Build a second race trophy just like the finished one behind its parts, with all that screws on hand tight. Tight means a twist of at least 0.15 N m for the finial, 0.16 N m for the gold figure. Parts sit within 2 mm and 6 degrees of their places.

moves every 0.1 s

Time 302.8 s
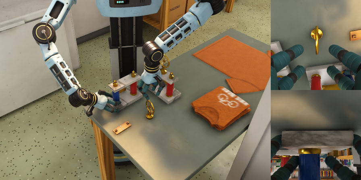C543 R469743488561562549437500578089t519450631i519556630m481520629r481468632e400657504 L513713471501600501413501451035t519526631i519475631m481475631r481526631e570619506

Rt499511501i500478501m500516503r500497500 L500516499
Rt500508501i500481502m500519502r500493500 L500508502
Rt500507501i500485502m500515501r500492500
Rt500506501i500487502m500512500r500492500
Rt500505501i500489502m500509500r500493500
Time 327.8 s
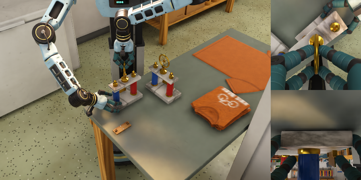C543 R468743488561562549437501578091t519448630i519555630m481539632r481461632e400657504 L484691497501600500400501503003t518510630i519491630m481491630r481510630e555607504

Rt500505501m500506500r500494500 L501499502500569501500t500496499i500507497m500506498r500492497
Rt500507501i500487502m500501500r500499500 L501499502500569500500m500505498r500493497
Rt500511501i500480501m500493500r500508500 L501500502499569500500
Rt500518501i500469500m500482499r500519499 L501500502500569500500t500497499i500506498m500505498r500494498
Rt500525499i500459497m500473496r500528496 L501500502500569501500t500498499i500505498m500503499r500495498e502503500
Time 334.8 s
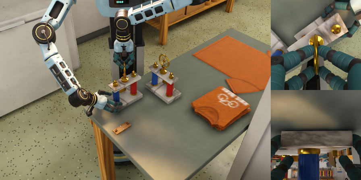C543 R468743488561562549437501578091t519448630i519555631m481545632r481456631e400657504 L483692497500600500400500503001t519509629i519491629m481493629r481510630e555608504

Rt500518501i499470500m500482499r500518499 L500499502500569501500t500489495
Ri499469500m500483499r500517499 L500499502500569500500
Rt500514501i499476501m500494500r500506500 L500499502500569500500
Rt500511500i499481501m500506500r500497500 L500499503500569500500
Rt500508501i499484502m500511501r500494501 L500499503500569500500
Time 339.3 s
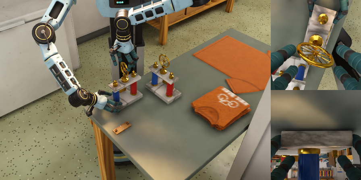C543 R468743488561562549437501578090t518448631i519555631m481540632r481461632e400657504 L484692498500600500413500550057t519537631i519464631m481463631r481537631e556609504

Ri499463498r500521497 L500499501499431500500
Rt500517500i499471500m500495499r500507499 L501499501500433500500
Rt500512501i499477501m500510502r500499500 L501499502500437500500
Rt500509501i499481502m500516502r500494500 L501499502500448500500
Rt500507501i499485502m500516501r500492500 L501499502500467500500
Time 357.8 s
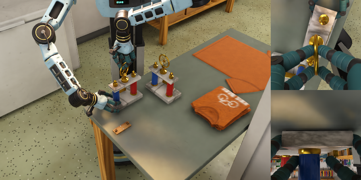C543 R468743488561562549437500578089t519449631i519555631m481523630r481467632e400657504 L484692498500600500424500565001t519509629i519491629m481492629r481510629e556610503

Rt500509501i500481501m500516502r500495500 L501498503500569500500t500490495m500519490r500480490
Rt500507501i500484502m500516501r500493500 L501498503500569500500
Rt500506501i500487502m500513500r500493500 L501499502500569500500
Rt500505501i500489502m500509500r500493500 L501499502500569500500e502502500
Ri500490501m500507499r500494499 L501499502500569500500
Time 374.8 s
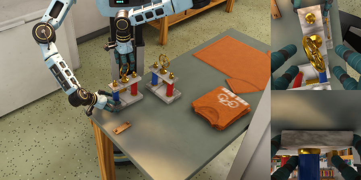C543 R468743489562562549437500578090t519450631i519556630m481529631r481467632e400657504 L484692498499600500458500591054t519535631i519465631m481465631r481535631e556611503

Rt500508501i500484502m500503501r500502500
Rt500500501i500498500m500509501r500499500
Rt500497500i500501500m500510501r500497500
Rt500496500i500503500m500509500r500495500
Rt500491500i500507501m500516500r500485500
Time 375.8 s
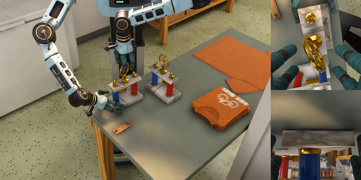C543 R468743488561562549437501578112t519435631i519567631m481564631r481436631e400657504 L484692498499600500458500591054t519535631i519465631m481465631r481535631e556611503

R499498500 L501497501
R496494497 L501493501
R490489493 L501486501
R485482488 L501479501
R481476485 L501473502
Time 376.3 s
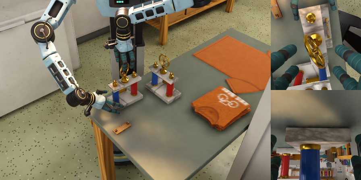C543 R466740486561562549437501578112t519435631i519565631m481565631r481435631e398655504 L484689498499600500458500591054t519535631i519465631m481465631r481535631e557610504

R481470484 L501470502
R482467484 L503470502
R483465484 L504470501
R483464485 L506470500
R483464486 L507469500
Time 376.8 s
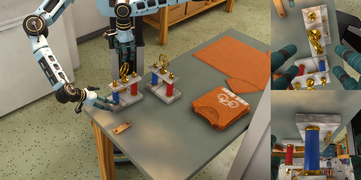C543 R458728479561562549437501578112t519435631i519565631m481565631r481435631e392648504 L485677498499600500458500591054t519535631i519465631m481465631r481535631e560604505

R483465488 L507469500
R483465488 L507469499e507485506
R484465489 L507471499
R486468490 L507474499
R488472492 L506477499
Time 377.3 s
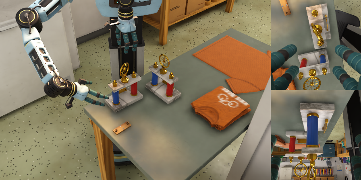C543 R451714474561562549437501578112t519435631i519565631m481565631r481435631e387641505 L487665497499600500458500591054t519535631i519465631m481465631r481535631e563599507

R491479493 L505482500
R493485496 L503487500
L502493501
hold
hold
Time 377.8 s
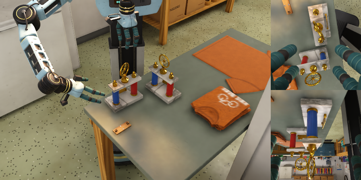C543 R448708472561562549437501578112t519435631i519565631m481565631r481435631e385639506 L488660497499600500458500591054t519535631i519465631m481465631r481535631e564597508

R501499501
hold
hold
hold
hold
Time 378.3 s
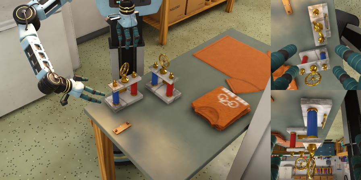C543 R448708472561562549437501578112t519435631i519565631m481565631r481435631e386639505 L488660497499600500458500591054t519535631i519465631m481465631r481535631e564597508

hold
hold
hold
hold
hold
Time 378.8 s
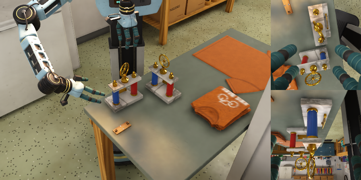C543 R448708472561562549437501578112t519435631i519565631m481565631r481435631e386639505 L488660497499600500458500591054t519535631i519465631m481465631r481535631e564597508

done
